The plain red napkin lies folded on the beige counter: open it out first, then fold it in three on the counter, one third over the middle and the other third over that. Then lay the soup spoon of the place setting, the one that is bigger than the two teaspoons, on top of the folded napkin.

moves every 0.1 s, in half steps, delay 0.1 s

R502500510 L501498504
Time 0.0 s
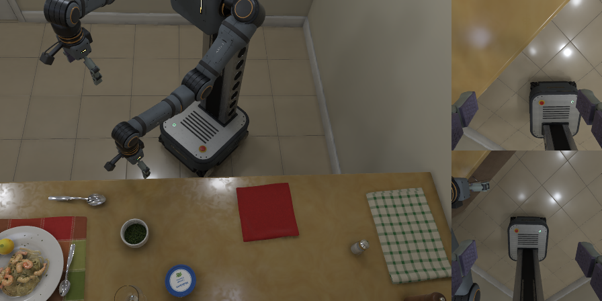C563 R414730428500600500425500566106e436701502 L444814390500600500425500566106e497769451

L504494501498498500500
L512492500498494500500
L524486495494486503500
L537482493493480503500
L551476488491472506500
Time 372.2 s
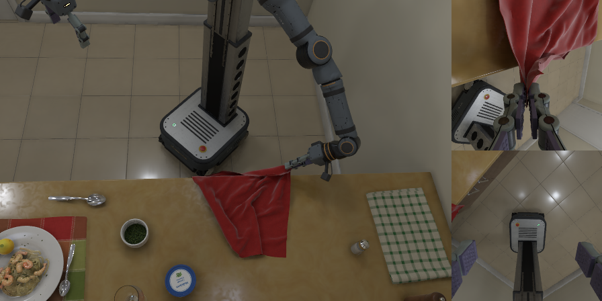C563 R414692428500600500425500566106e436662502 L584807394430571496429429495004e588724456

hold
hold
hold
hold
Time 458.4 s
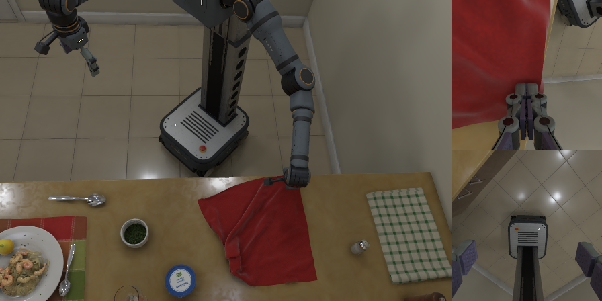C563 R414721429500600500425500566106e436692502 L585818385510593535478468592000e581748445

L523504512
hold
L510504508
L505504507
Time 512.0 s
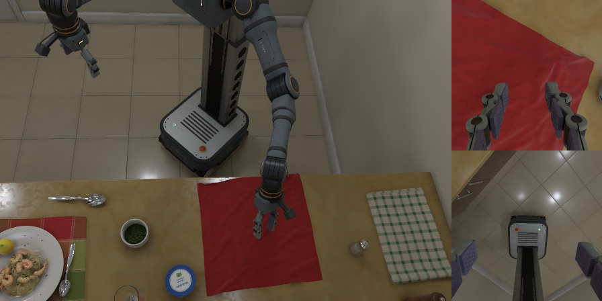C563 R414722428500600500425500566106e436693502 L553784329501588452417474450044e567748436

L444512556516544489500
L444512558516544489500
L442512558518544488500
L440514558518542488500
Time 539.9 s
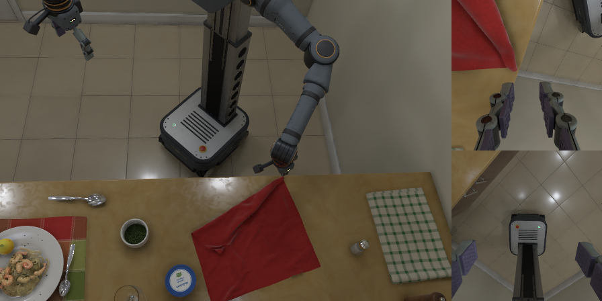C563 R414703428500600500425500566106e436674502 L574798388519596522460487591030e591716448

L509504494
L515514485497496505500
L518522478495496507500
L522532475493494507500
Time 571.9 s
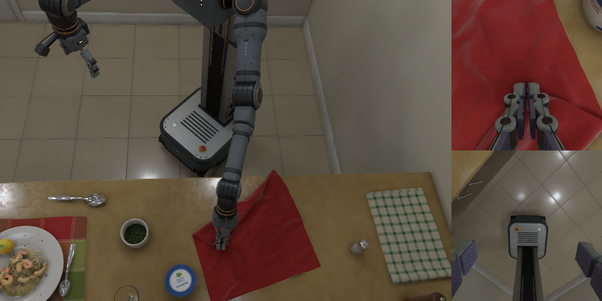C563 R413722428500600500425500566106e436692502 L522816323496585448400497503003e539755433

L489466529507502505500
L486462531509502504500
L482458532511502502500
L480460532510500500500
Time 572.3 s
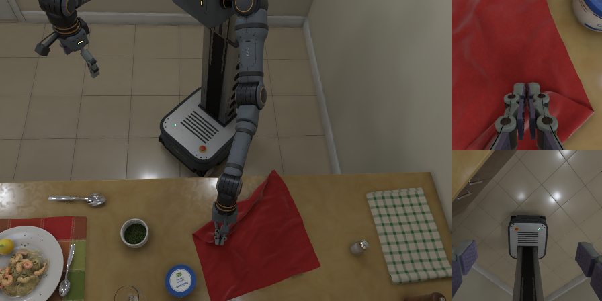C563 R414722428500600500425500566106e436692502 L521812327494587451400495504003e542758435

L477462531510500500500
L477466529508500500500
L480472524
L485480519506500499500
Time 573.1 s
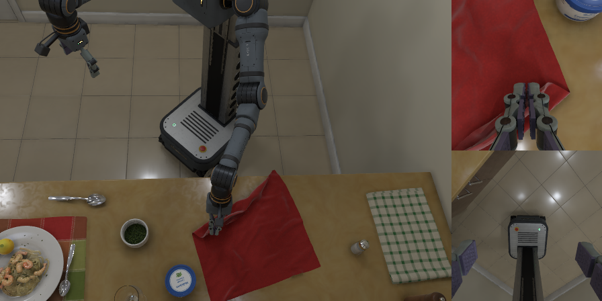C563 R414722428500600500425500566106e436692502 L516805332494590457400495503003e543759435

hold
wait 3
L500498502
L500498500
hold
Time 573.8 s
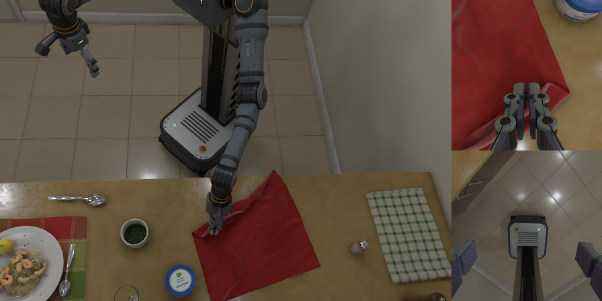C563 R414722428500600500425500566106e436692502 L516805332494590457400495504003e543759435

hold
hold
hold
hold
hold
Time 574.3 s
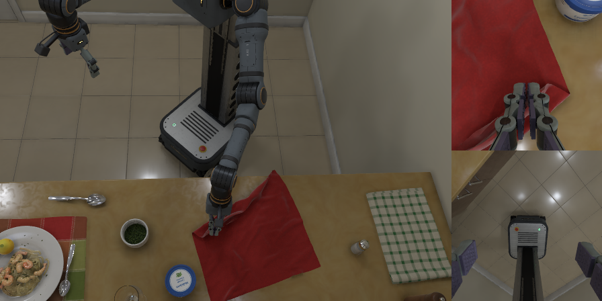C563 R414722428500600500425500566106e436692502 L516805332494590457400495504003e543758435

hold
hold
hold
hold
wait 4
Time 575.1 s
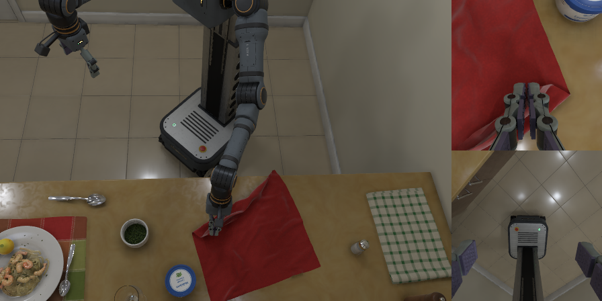C563 R414722428500600500425500566106e436692502 L516805332494590457400495504003e543758435

hold
hold
hold
hold
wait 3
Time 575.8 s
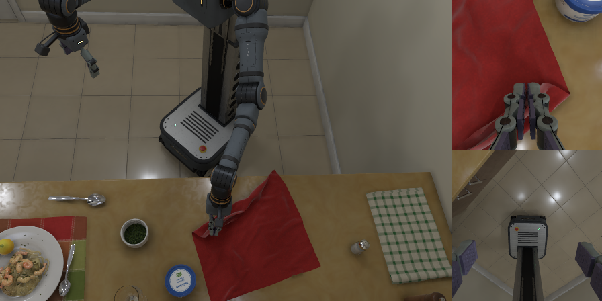C563 R414722428500600500425500566106e436692502 L516805332494590457400495504003e543758435

hold
hold
hold
hold
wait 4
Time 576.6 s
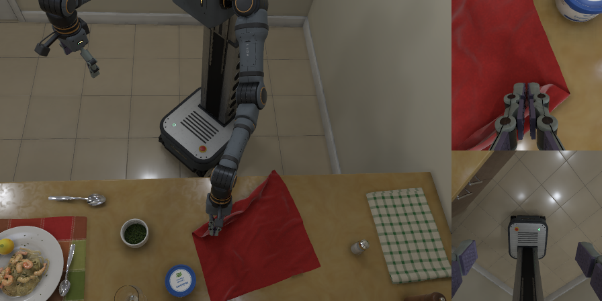C563 R414722428500600500425500566106e436692502 L516805332494590457400495504003e543758435

hold
hold
hold
hold
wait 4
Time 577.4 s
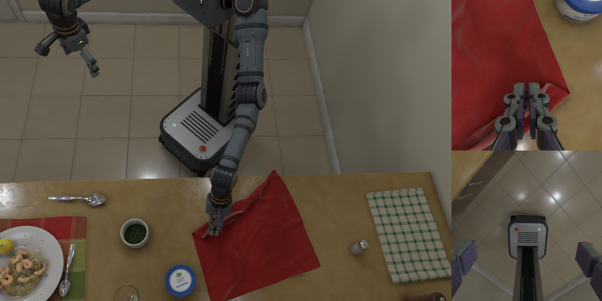C563 R414722428500600500425500566106e436692502 L516805332494590457400495504003e543758435

hold
hold
hold
hold
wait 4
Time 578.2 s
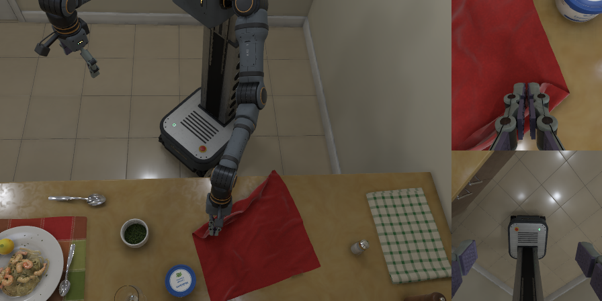C563 R414722428500600500425500566106e436692502 L516805332494590457400495504003e543758435

hold
hold
hold
hold
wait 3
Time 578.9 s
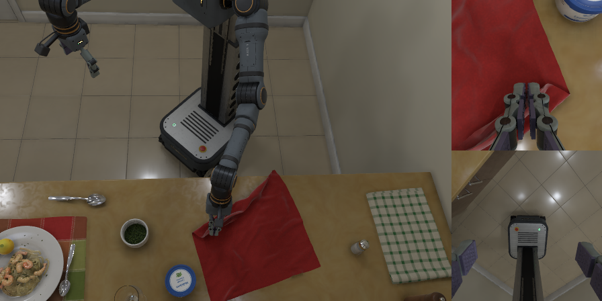C563 R414722428500600500425500566106e436692502 L516805332494590457400495504003e543758435

hold
L499498504
hold
hold
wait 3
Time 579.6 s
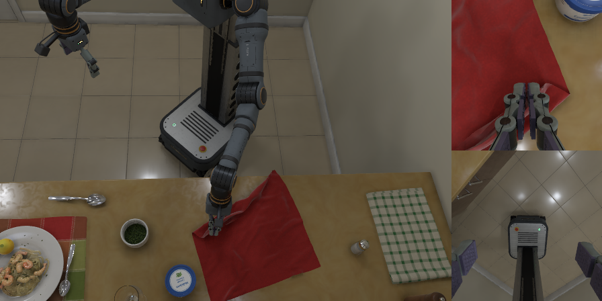C563 R414722428500600500425500566106e436692502 L516805332494590457400495504003e543758435

hold
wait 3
L496488509502500500500
L491480516504500499500
L483470526508500498500
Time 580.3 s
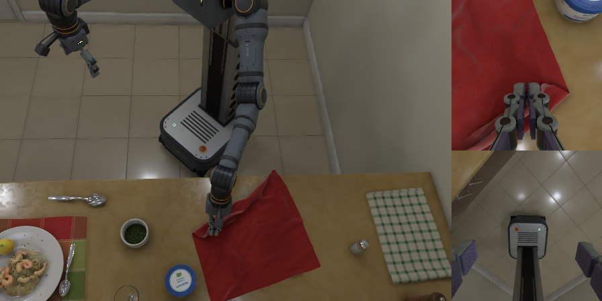C563 R414722428500600500425500566106e436692502 L516805332494590457400495504002e543758435

L476464533510500498500
L467460541514500499500
L462460546516500499500
L459466551518500499500
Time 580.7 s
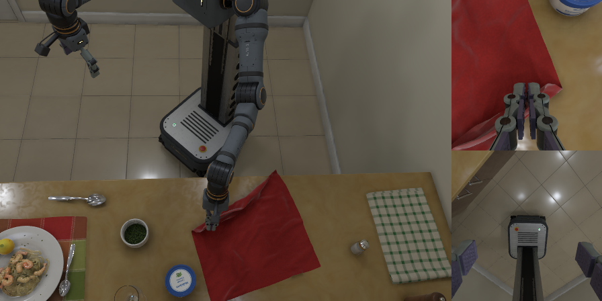C563 R414722428500600500425500566106e436692502 L513801336495592461400496503003e542758435

L457476553520500496500
L453490554520500498500
L453502554520500498500
L453514554520500498500
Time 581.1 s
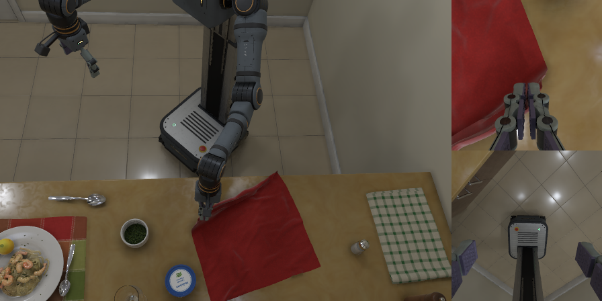C563 R414722428500600500425500566106e436692502 L506797343496595470400496503003e539758435

L453526554520500496500
L453534554520500496500
L455540553520500496500
L457544551518500499500
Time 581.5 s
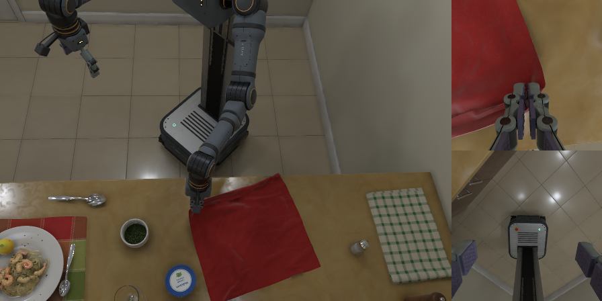C563 R414722428500600500425500566106e436692502 L499800350497598479400497503003e533760436

L461546550518500499500
L462546548516500499500
L462548546516500499500
L463544540516500499500
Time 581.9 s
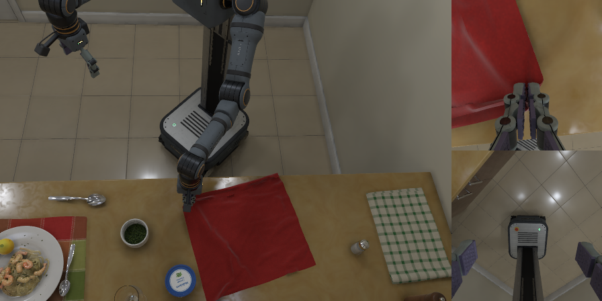C563 R414722428500600500425500566106e436692502 L493807357498599489400498502002e528761437

L466538533516500499500
L472528524514500497500
L477520519512500498500
L486512513
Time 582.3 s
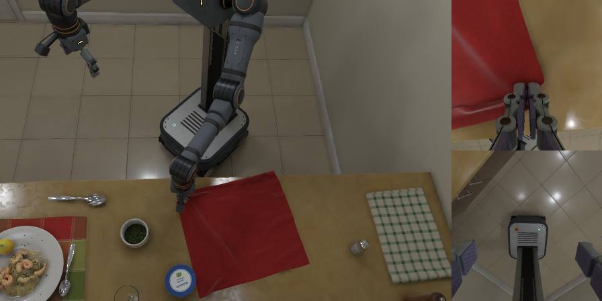C563 R414722428500600500425500566106e436692502 L488814362499600497400499502004e523760438

hold
hold
hold
hold
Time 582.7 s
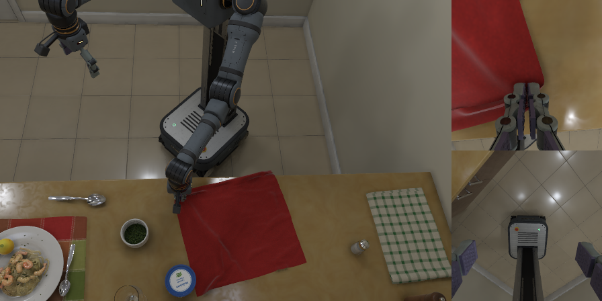C563 R413722428500600500425500566106e436692502 L486816363500600500400500502002e521759437

hold
hold
hold
hold
hold
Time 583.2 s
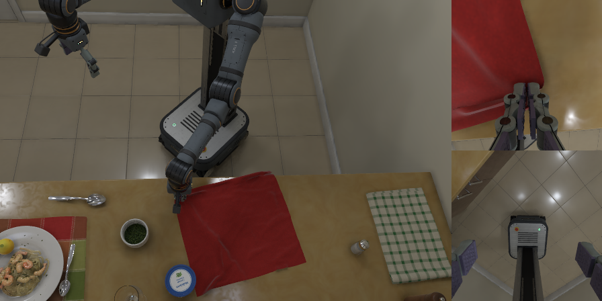C563 R414722428500600500425500566106e436692502 L486816363500600500400500502002e521759437

hold
hold
hold
hold
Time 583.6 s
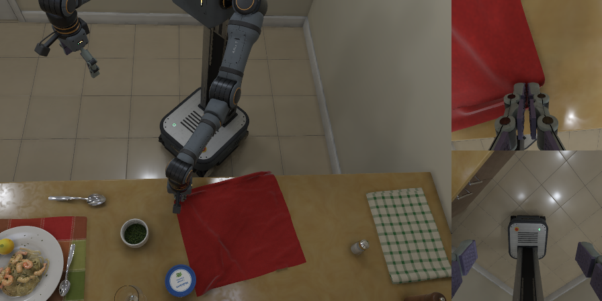C563 R414722428500600500425500566106e436692502 L486816363500600500400500502002e521759437

hold
hold
hold
hold
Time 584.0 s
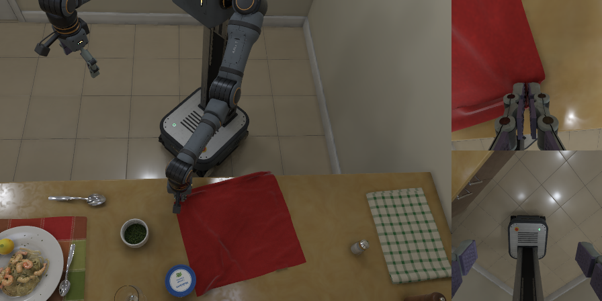C563 R414722428500600500425500566106e436692502 L486816363500600500400500502003e521759437

hold
hold
hold
hold
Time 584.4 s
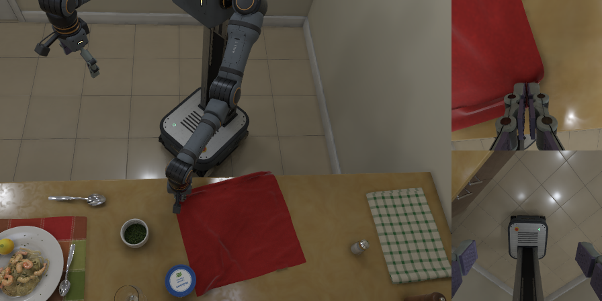C563 R414722428500600500425500566106e436692502 L486816363500600500400500502003e521759437

hold
hold
hold
hold
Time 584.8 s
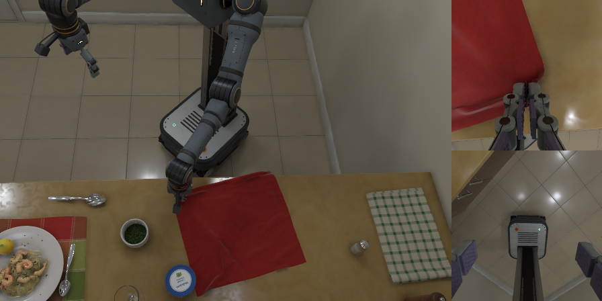C563 R414722428500600500425500566106e436692502 L486816363500600500400500502003e521759437

hold
L499498504500500500538
L499496504
hold
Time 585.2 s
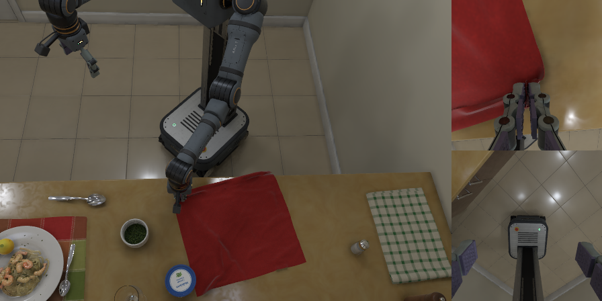C563 R414722428500600500425500566106e436692502 L486816363500600500400500502004e521759437

hold
hold
hold
hold
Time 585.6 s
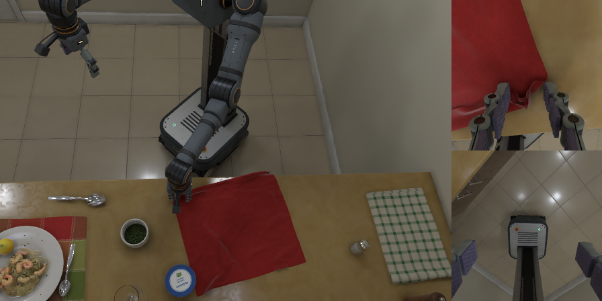C563 R413722428500600500425500566106e436692502 L486816363500600500400500502040e521758437

L503494504
L503488504
L501478506
L505466505
L514458508
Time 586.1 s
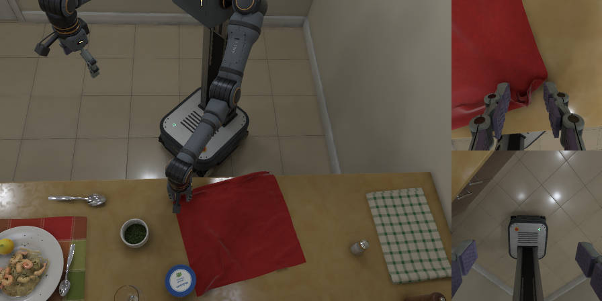C563 R414722428500600500425500566106e436692502 L486815363500600500400500502040e521758437

L522454508
L530460506
L530470506
L522482506
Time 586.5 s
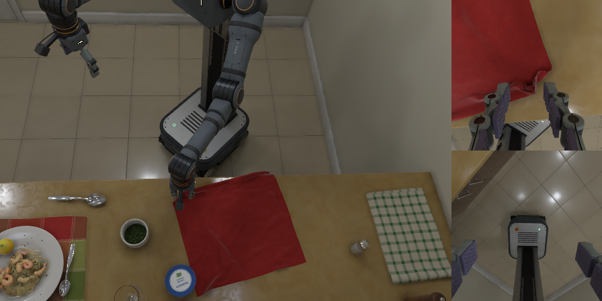C563 R414722428500600500425500566106e436692502 L489808363500600500400500502040e524759437

hold
hold
hold
hold
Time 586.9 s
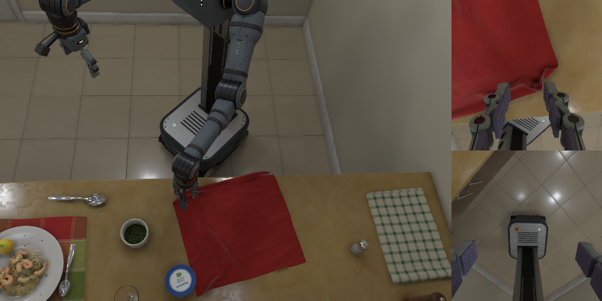C563 R414722428500600500425500566106e436692502 L491807364500600500400500502040e526760437

hold
L502496502498504500460
L502496498498510500500
L499498494498518502500
L498498492498526502500
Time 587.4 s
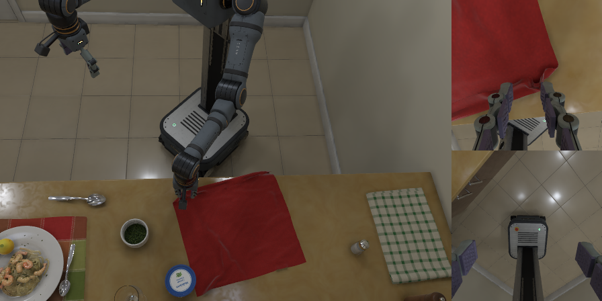C563 R414722428500600500425500566106e436692502 L491807363500600500400500504026e526760437

L498498490498532502500
L500498488496538503500
L500500488497542505500
L500502488497544505500
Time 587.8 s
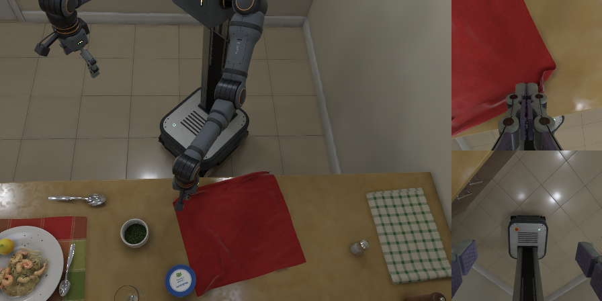C563 R413722428500600500425500566106e436692502 L491807361498600500402498519000e525758436

L498502490497544505500
L498502490496544503500
L497504493496544503500
L497506493496544503500
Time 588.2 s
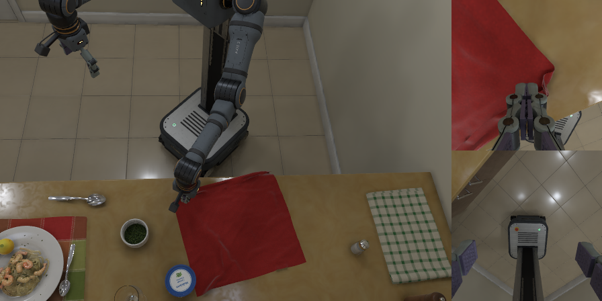C563 R414722428500600500425500566106e436692502 L491808359496600499409497541000e525757435

L497506494497544505500
L499508496497544505500
L500510498497544505500
L500512498495544505500
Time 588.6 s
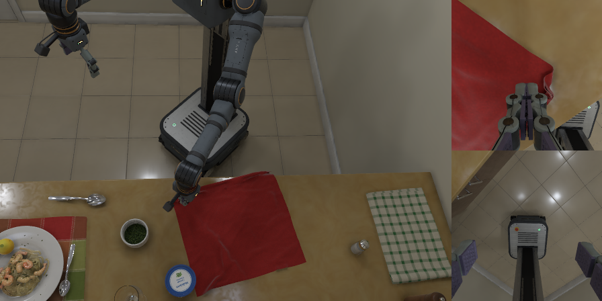C563 R413722428500600500425500566106e436692502 L490809357494600499420496560000e524755434

L500512500495544505500
L500514500496542503500
L500518502496536503500
L499522504498526502500
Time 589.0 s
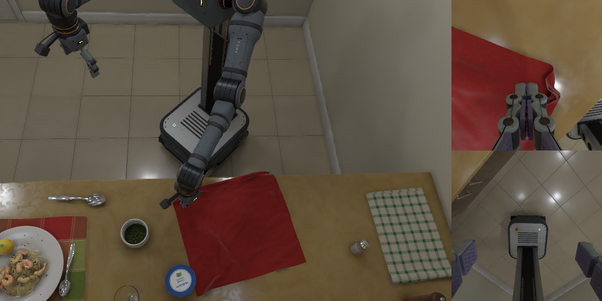C563 R414722428500600500425500566106e436692502 L490812356491600499437495577000e524755434

L499528504498516502500
L499528506
L501522506
hold
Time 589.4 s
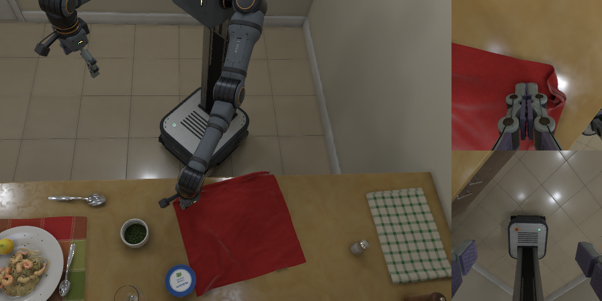C563 R413722428500600500425500566106e436692502 L490816356490599499446495584000e523754434

hold
L501498506
hold
hold
hold
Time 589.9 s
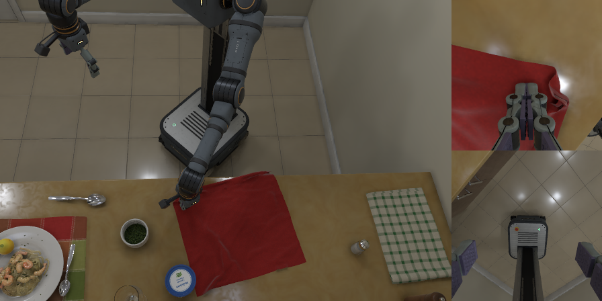C563 R413722428500600500425500566106e436692502 L490818356490599499446495584000e523754434

L501498506
L501500506
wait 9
L501498506
hold
hold
hold
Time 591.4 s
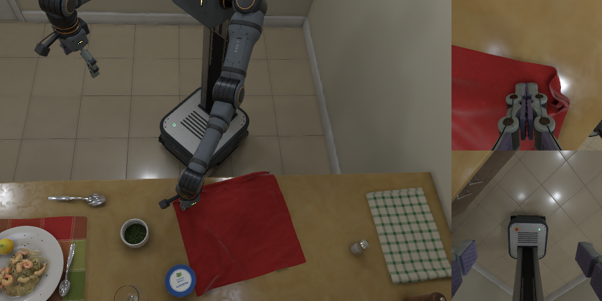C563 R414722428500600500425500566106e436692502 L490819356490599499446495584000e523754434

L493496518498500498528
L487494527
L487494529
hold
